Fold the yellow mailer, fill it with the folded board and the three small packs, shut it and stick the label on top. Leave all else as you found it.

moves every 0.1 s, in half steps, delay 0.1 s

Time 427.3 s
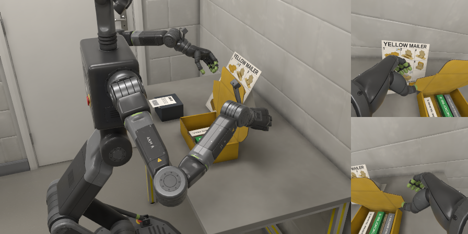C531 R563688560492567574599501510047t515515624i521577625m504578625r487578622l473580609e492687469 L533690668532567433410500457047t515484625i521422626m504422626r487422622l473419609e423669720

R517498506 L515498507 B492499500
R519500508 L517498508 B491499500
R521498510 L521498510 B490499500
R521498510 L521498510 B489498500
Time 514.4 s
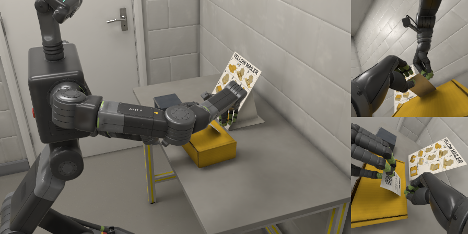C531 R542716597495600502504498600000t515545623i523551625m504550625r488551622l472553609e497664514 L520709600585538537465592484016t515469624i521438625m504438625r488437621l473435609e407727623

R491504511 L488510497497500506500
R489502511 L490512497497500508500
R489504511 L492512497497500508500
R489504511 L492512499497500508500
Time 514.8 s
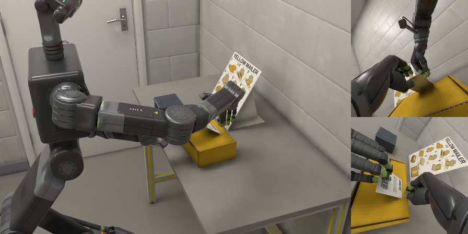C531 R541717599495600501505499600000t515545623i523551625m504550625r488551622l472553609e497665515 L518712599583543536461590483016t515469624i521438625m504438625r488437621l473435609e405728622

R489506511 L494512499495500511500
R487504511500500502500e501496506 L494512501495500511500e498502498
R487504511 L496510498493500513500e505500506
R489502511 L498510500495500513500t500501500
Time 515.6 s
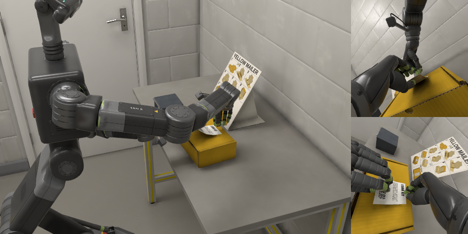C531 R537719603493600501505500600000t515545623i523551625m504550625r488551622l472553609e497665517 L517718599575558532447582477017t515470624i521438625m504438625r488437621l473435609e404728622

R491506509 L500508500495500511500
R493504509 L500504502497500510500t500499500e515496511
R493504507 L500502502497500508500
R492502505 L500500502497500506500e513496509
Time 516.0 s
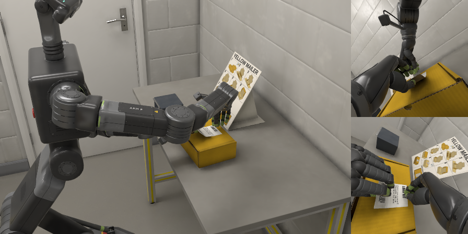C531 R536721605493600500505500600000t515545623i523551625m504550625r488551622l472553609e497666518 L517720598570565530441576474017t515469624i521438625m504438625r488437621l473435609e406727622

hold
Lt500500501
Lt500500501
hold
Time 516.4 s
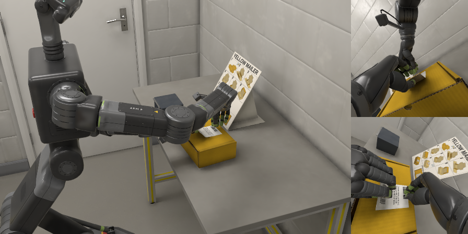C531 R535721605493600501505500600000t515545623i523551625m504550625r488551622l472553609e497666518 L517720598569566529439575473016t515469625i521438625m504438625r488437621l473435609e407727623

L498498502
hold
hold
R496498502500496500500 Lt500500499
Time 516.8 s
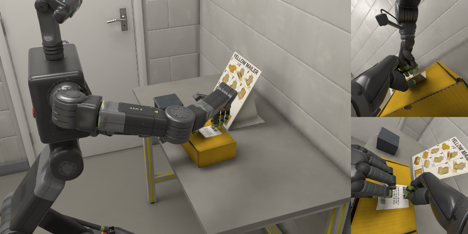C531 R535721605493600501505500600000t515545623i523551625m504550625r488551622l472553609e497666518 L517720599569566529439575473016t515469625i521438625m504438625r488437621l473435609e407727623

R496500500500492500500
R494504503500486498500
R494506501500480496500
R494506501499476494500 Lt499500500
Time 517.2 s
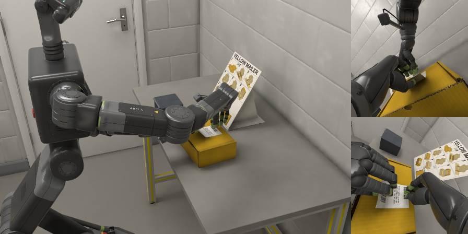C531 R535722605494600500498500600000t515545623i523551625m504550625r488551622l472553609e497667519 L517720599569566529439575473016t515469624i521438625m504438625r488437621l473435609e407727623

R494506499499474494500
R494506499499474494500
R492508499499476494500
R494506501502482496500
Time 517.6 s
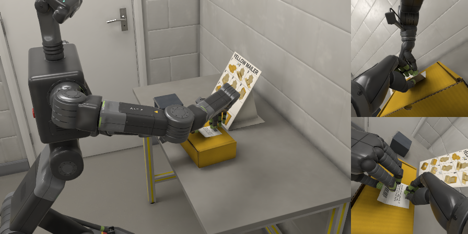C531 R534724605498600499480500598000t515545623i523551625m504550625r488551622l472553609e496668522 L517720599569566529439575473016t515469624i521438625m504438625r488437621l473435609e407727623

R496504500502488498500
hold
Lt499501500
hold
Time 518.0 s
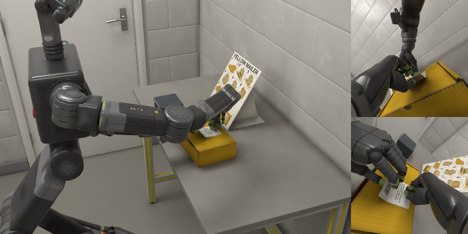C531 R534725605500600500473500596000t515545623i523551625m504550625r488551622l472553609e496669523 L517720599569566529439575473016t515469624i521438625m504438625r488437621l473435609e407727623

hold
hold
R498502500
R496504500498500498500
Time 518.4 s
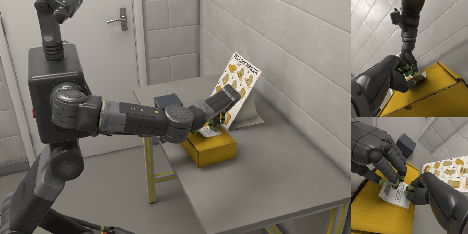C531 R534725605500600500473500596000t515545623i523551625m504550625r488551622l472553609e496669523 L517720599569566529439575473017t515470624i521438625m504438625r488437621l473435609e407727623

R496506500 Lt499500500
R496506500
R498506500
R498510500 Lt500499500
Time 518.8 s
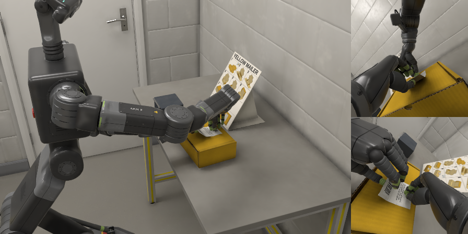C531 R533726605500600499473501596000t515545623i523550625m504550625r488551622l472553609e496669524 L517720599569566529439575473017t514470624i521438625m504438625r488437621l473435609e407727623

R498512498
R498514498i497490496
R500498500
hold
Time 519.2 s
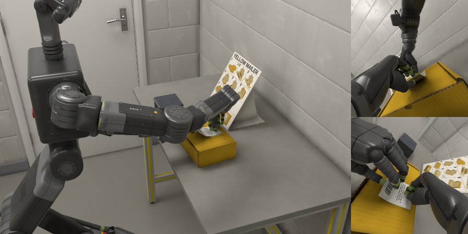C531 R533726605500600500473500596000t514545623i522549625m504550625r488551622l472553609e496670524 L517720599569566529439575473016t514469624i521438625m504438625r488437621l473435609e407727623

hold
hold
hold
hold
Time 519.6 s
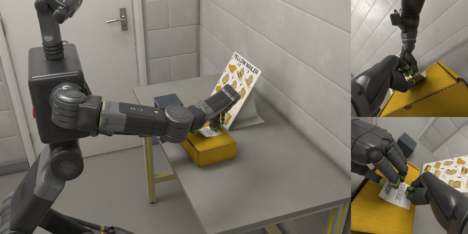C531 R534726605500600499473501596000t514545623i521551626m504550625r488551622l472553609e496669524 L517720599569566529439575473016t514469624i521438625m504438625r488437621l473435609e407727623

Lt501501500
hold
R498500498
R498502498
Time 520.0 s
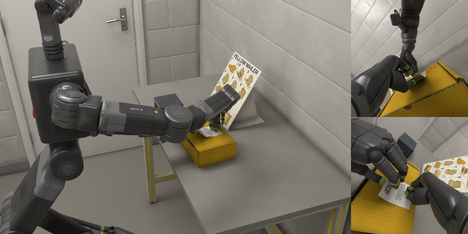C531 R534726605500600499473501596000t514545623i521551626m504550625r488551622l472553609e496669524 L517720599569566529439575473017t515470624i521438625m504438625r488437621l473435609e407727623

R498506498 Lt501500501
hold
R498508498
Lt501499500
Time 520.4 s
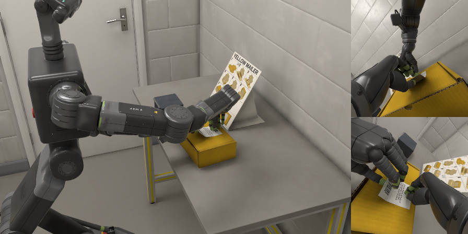C531 R534726605500600500473500596000t514545623i521551626m504550625r488551622l472553609e496669524 L517720599569566529439575473017t515470625i521438625m504438625r488437621l473435609e407727623

hold
Ri499489495
R498510498
Lt501499499
hold
